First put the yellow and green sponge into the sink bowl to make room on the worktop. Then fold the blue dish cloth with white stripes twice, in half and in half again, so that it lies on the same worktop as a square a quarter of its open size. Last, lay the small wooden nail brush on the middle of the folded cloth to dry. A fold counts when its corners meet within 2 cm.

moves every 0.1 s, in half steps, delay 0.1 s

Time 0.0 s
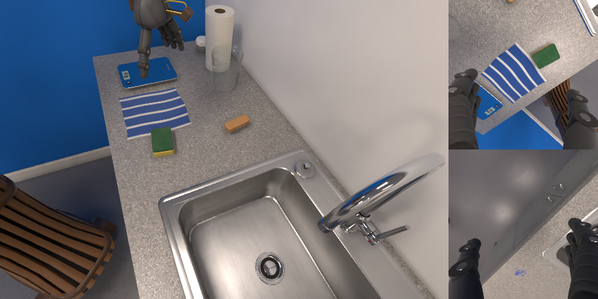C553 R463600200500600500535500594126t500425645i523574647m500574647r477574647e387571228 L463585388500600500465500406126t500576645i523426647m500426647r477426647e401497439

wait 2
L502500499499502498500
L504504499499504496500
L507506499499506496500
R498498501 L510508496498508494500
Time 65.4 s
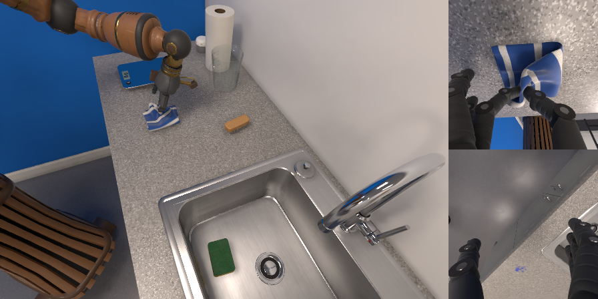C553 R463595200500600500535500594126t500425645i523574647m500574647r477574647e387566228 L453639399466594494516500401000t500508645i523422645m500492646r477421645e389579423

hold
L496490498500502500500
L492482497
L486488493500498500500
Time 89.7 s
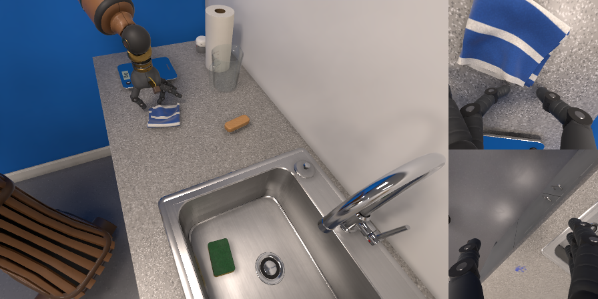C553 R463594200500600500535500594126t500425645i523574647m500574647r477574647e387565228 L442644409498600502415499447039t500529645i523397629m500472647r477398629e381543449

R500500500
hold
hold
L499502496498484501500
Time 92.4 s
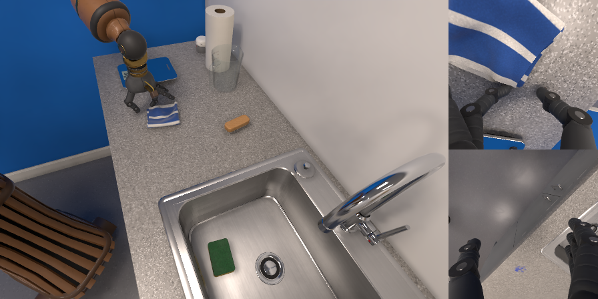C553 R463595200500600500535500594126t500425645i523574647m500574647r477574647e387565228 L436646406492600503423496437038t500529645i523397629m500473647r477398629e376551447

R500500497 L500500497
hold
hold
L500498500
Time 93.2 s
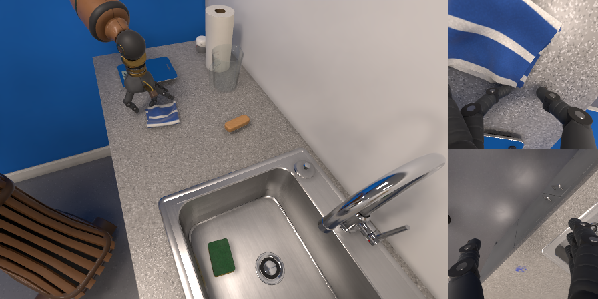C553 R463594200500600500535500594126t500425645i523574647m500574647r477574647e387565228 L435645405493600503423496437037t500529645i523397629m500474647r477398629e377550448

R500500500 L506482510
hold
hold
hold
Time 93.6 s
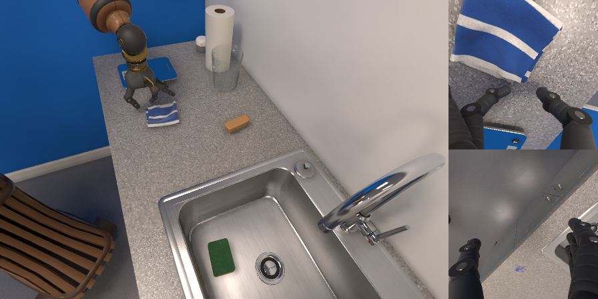C553 R463595200500600500535500594126t500425645i523574647m500574647r477574647e387565228 L436642407492600503423496437037t500529645i523397629m500474647r477398629e381541449

L511498504499510496500t500502500m500497500
L522498507496520493500t500508500m500491500
L526500509495524491500
L526502509496524493500
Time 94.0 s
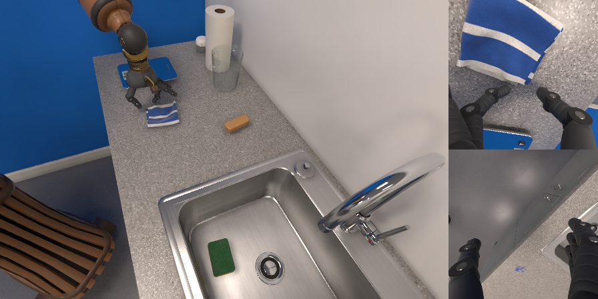C553 R463594200500600500535500594126t500425645i523574647m500574647r477574647e387565228 L439642407495600502418497443041t500530645i523397629m500471647r477398629e382540449

L524508509498516494500
L517514507499508496500m500499500
L508510503
hold
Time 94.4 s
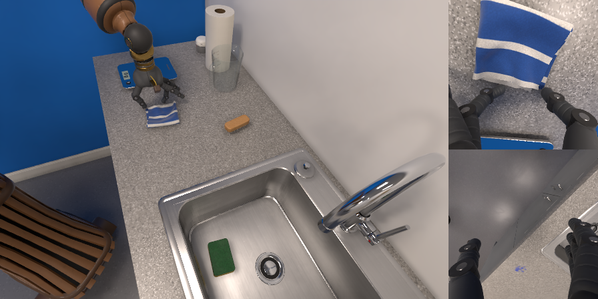C553 R463595200500600500535500594126t500425645i523574647m500574647r477574647e387565228 L444644409500600500411500454053t500536645i523397629m500465647r477398629e380545449

hold
hold
R501500502
L500500500
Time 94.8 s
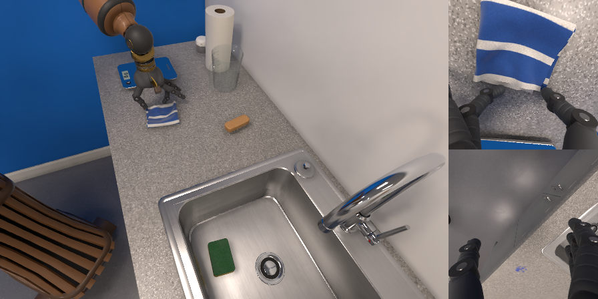C553 R462594200500600500535500594126t500425645i523574647m500574647r477574647e387565228 L444645409500600500411500454053t500536645i523397629m500465647r477398629e379546448

L500504500
L500506500
L500508500
L497508500
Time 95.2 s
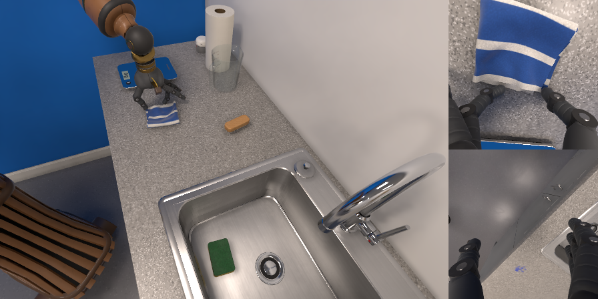C553 R463595200500600500535500594126t500425645i523574647m500574647r477574647e387565228 L445645409500600500411500454053t500536645i523397629m500465647r477398629e379548448

L499506498
L500504500
hold
L498502501500500500500
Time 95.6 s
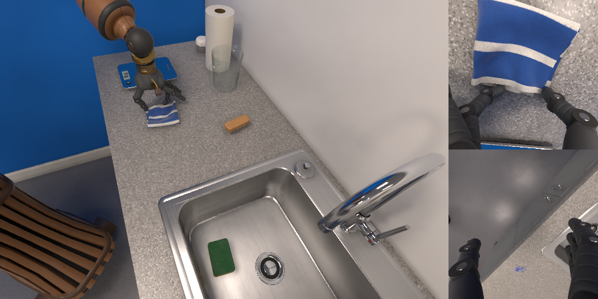C553 R463595200500600500535500594126t500425645i523574647m500574647r477574647e387566228 L445647409501600500411501454053t500536645i523397629m500465646r477398629e377551447

hold
hold
Lm500510500
hold
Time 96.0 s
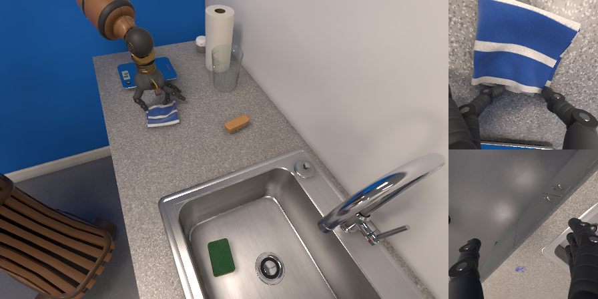C553 R463595200500600500535500594126t500425645i523574647m500574647r477574647e387566228 L445647409501600500411501454053t500537645i523397629m500465646r477398629e377550447

hold
hold
hold
hold
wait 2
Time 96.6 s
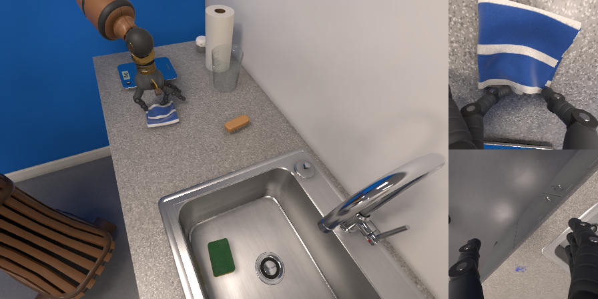C553 R463595200500600500535500594126t500425645i523574647m500574647r477574647e387566228 L445647409501600500411501454044t500537645i523397629m500475646r477398629e377550447

hold
L498500501505500493500
L497498500507500486500
R500498500 L496492501507500486500
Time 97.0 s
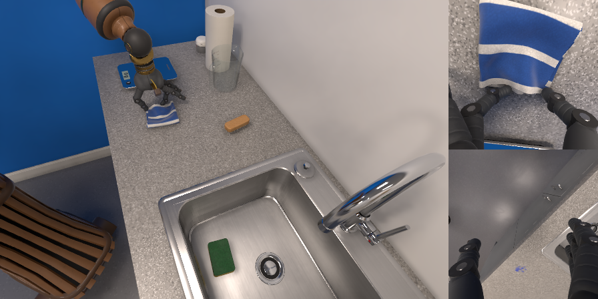C553 R463595200500600500535500594126t500425645i523574647m500574647r477574647e387566228 L445646409504600503411505454044t500537645i523397629m500475646r477398629e378549448

L493490504
R499498498 L490484501503500503500
L490478501502500509500
L493486501501500507500
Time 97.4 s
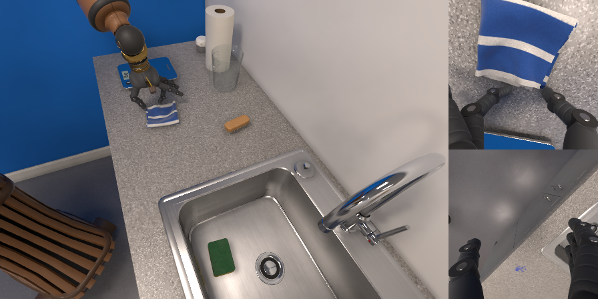C553 R463594200500600500535500594126t500425645i523574647m500574647r477574647e387565228 L443643410507600505411508454044t500537645i523397629m500475646r477398629e382539450

hold
hold
hold
Lt500488500m500505500
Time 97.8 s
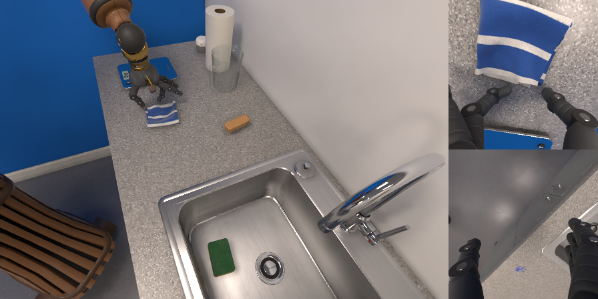C553 R463595200500600500535500594126t500425645i523574647m500574647r477574647e387565228 L442642410504600506411506454044t500537645i523397629m500475646r477398629e385534450

Lt500482501
Lt500482501
Lt500482500
Lt500487499
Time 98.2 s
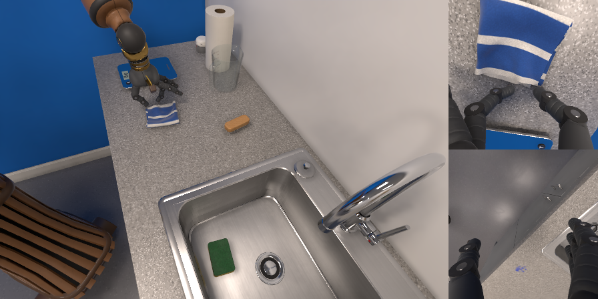C553 R463595199500600500535500594126t500425645i523574647m500574647r477574647e387565228 L443642410504600506411506454024t500522646i523397629m500480646r477398629e385534450

hold
L498500501
Lt500498500
R500500500
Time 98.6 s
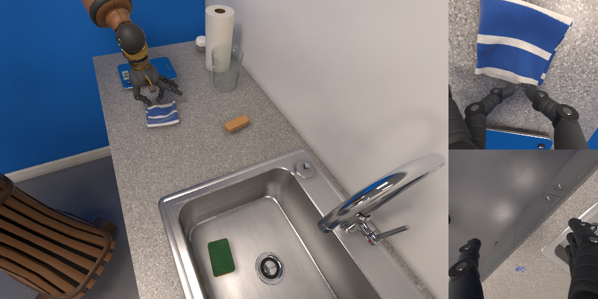C553 R463594200500600500535500594126t500425645i523574647m500574647r477574647e387565228 L442642410504600506411506454014t500512645i523397629m500480646r477398629e385534450

hold
hold
hold
L493498498501490504500
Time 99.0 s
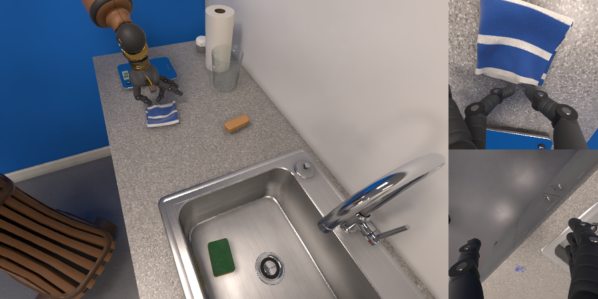C553 R463595200500600500535500594126t500425645i523574647m500574647r477574647e387565228 L443642410504600506411506454013t500511645i523397629m500480646r477398629e385534450

R497498500 L485498495502480509500
L483500493502478511500
L486502493502478511500
L490506495502482509500
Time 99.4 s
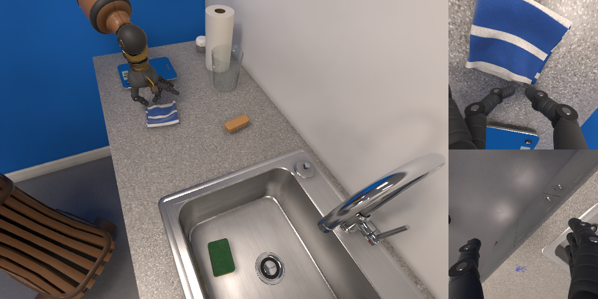C553 R462594200500600500535500594126t500425645i523574647m500574647r477574647e387565228 L439642408497600507418501443013t500511645i523397629m500480646r477398629e381543449

R501500502 L493510495500488506500
hold
hold
R496498498
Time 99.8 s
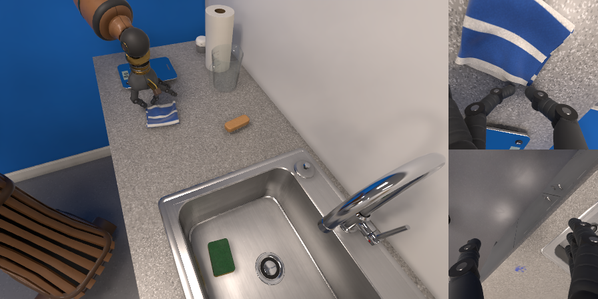C553 R463595200500600500535500594126t500425645i523574647m500574647r477574647e387565228 L438644408492600506423498436013t500511645i523397629m500480646r477398629e377550447

hold
hold
R500500500 L502504496
L502508496
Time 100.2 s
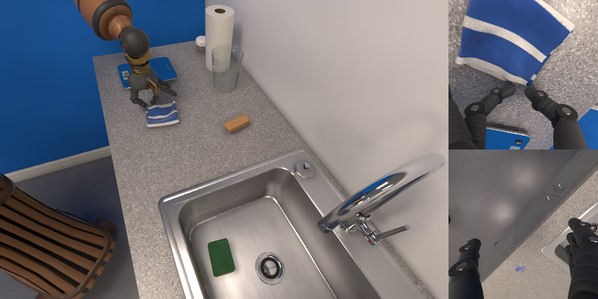C553 R463594200500600500535500594126t500425645i523574647m500574647r477574647e387565228 L438644408493599507423498437013t500511645i523397629m500480646r477398629e377551447

L502508496
L500506497
L500506500
L500508500
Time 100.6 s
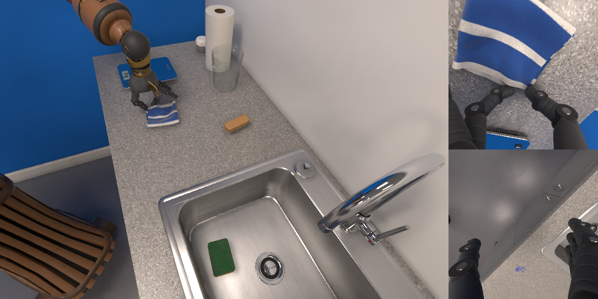C553 R463594200500600500535500594126t500425645i523574647m500574647r477574647e387565228 L439646407493600507423498437013t500511645i523397629m500480646r477398629e375556445

hold
hold
L498502501501500502500
hold
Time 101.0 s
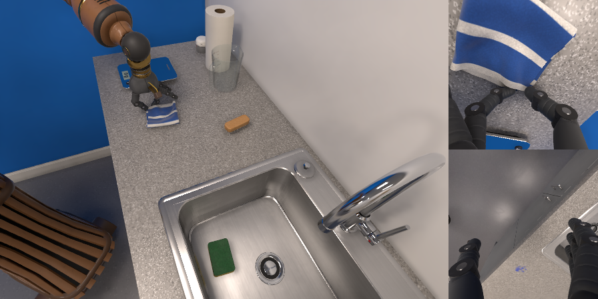C553 R463594200500600500535500594126t500425645i523574647m500574647r477574647e387565228 L439646407492599507423498437013t500511645i523397629m500480646r477398629e375558445

hold
Lm500509501
hold
Lm500509500
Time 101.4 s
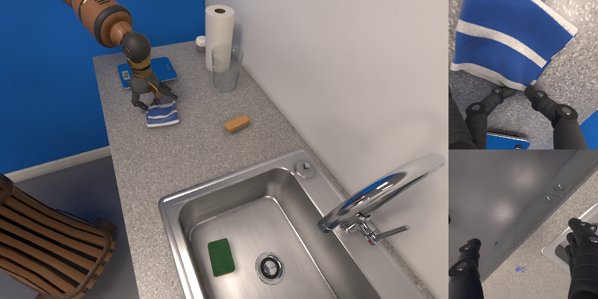C553 R463595200500600500535500594126t500425645i523574647m500574647r477574647e387565228 L439646407492599507423498437010t500511645i523397629m500484647r477398629e375558444

Lm500506500
hold
hold
hold
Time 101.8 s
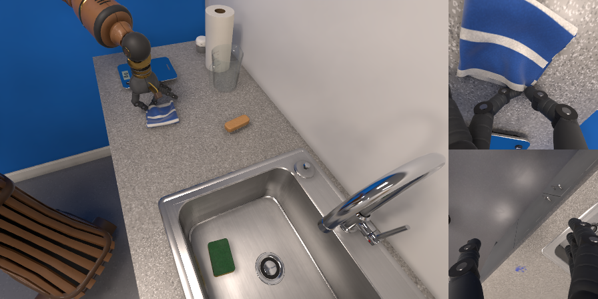C553 R463595200500600500535500594126t500425645i523574647m500574647r477574647e387565228 L439646407492599507423498437002t500511645i523397629m500491647r477398629e375558444

hold
hold
L498502501500500497500
L497502500502500496500
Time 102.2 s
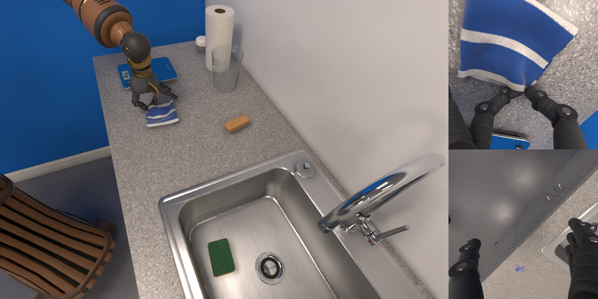C553 R463595200500600500535500594126t500425645i523574647m500574647r477574647e387565228 L439646407492599507423498437001t500511645i523397629m500492647r477398629e375558444

L497502500505500496500
L499502498505500496500
L499502498505500496500
L499502498503500495500
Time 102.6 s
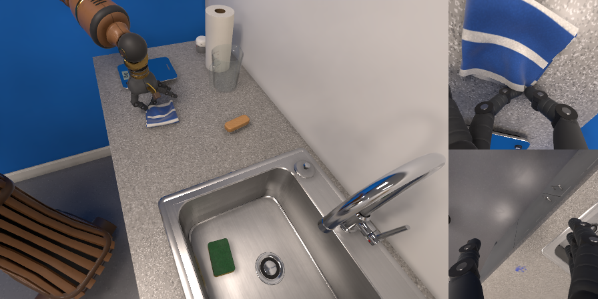C553 R463594200500600500535500594126t500425645i523574647m500574647r477574647e387565228 L438646407496599510423503437001t500511645i523397629m500492647r477398629e374558445

L499502498503502495500
L497500500505502496500
L497500500505500493500
L497500500506500492500
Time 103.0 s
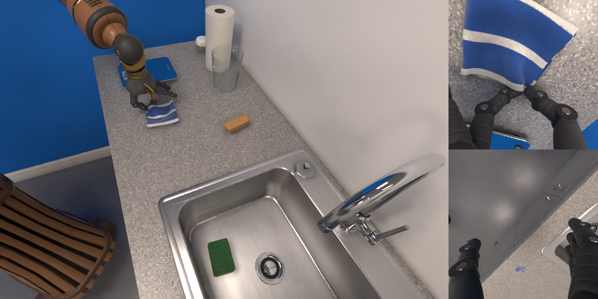C553 R463594200500600500535500594126t500425645i523574647m500574647r477574647e387565228 L438646406499599513422508438001t500511645i523397629m500491647r477398629e373558445

hold
hold
L498498501
L500496503
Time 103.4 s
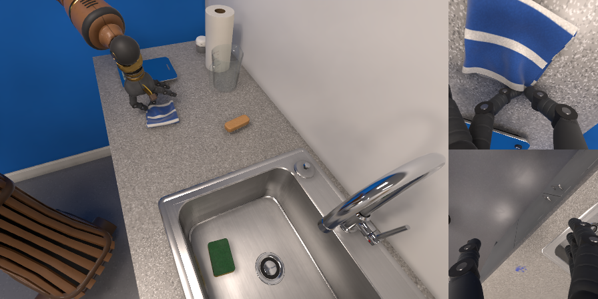C553 R463594200500600500535500594126t500425645i523574647m500574647r477574647e387565228 L438646406502599515422511438001t500511645i523397629m500491647r477398629e372558445

L498492504495500504500
L498488507494498508500
L498484510495498510500
L499482508495500510500
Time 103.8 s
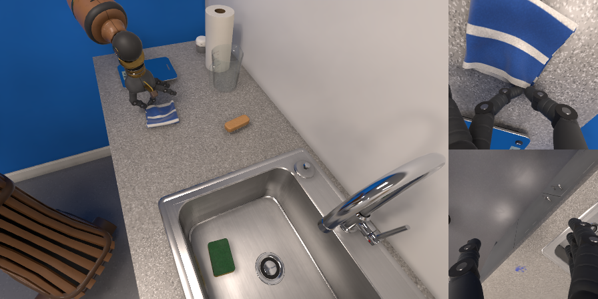C553 R463594200500600500535500594126t500425645i523574647m500574647r477574647e387565228 L438644408498599512423506437002t500511645i523397629m500491647r477398629e375553447

L498488504498500507500
L498496501
hold
hold
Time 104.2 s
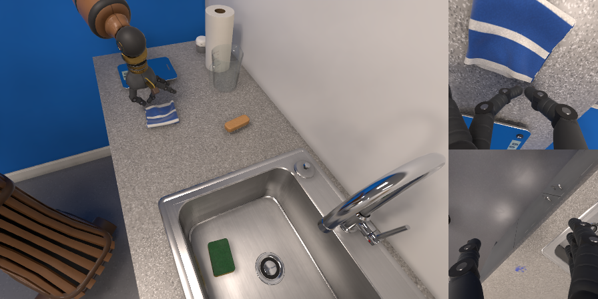C553 R463595200500600500535500594126t500425645i523574647m500574647r477574647e387566228 L438642409494599511423503437002t500511645i523397629m500491647r477398629e378548448

L500482500501490502500t500501500m500498500
R497498500 L500464500501482502500t500509500m500490500
L503458500503478500500t500518500m500481500
L514462498503474500500t500525500m500475500
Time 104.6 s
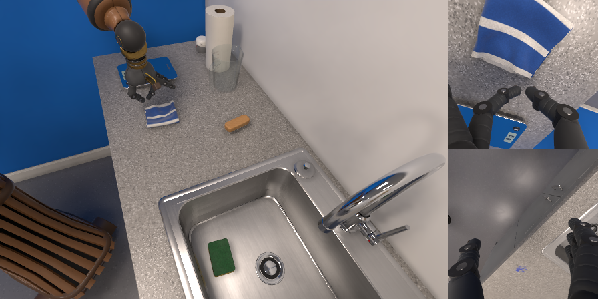C553 R462594200500600500535500594126t500425645i523574647m500574647r477574647e387566228 L438637409493599512428503430009t500514645i523397629m500487647r477398629e383541449

L539466490497464497500t500523500m500478500
R501500502 L558468487493456492500
L563476487493456492500
L565488486495460491500
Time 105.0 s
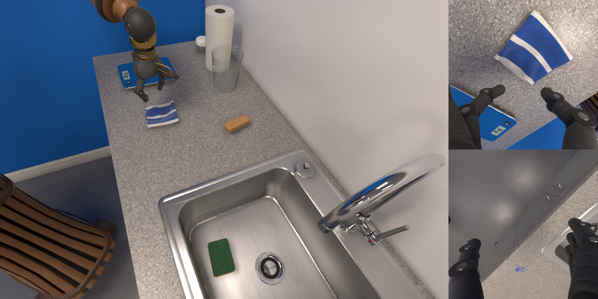C553 R463595200500600500535500594126t500425645i523574647m500574647r477574647e387565228 L448630406493599508452503413055t500537645i523397629m500464647r477398629e386538448

R496498498 L568496483495464491500
L578498479496460493500
R500502497 L588498476498454494500
L594498476498452494500
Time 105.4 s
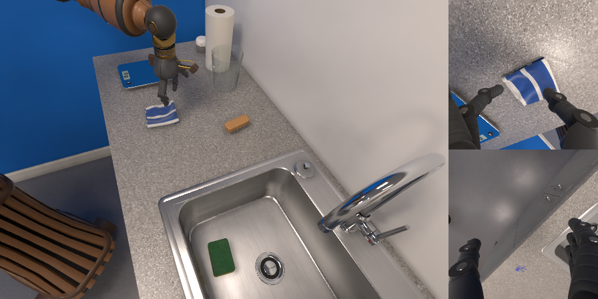C553 R462594200500600500535500594126t500425645i523574647m500574647r477574647e387566228 L464628402497600502482501402059t500539645i523397629m500462647r477398629e386564438

L598500478499452493500
L601502475498454491500
L601502475498458491500
R500500500 L601504475499462490500
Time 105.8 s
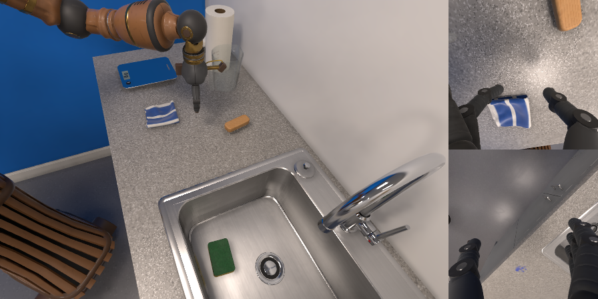C553 R463594200500600500535500594126t500425645i523574647m500574647r477574647e387566228 L486629396501600498518498402059t500540645i523397629m500462647r477398629e400579417

L601506475498464489500
L599508477498464489500
L593508479499466490500
L577506485501470492500
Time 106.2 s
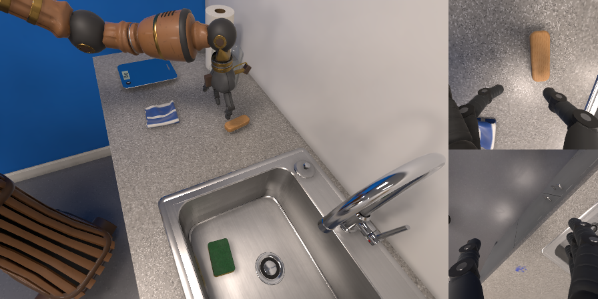C553 R463595200500600500535500594126t500425645i523574647m500574647r477574647e387566228 L509630391508600497544493411059t500540645i523397629m500462647r477398629e416578398

L556504491499478493500
L533502495500488494500
L513502499
L503500503502498499500
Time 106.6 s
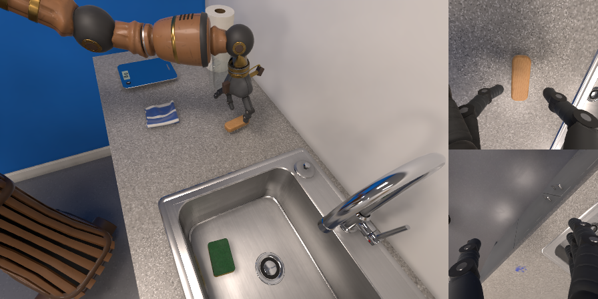C553 R463595199500600500535500594126t500425645i523574647m500574647r477574647e387566228 L520631388512599497556491418059t500540645i523397629m500462647r477398629e427570387

hold
hold
L498526501
L497552503
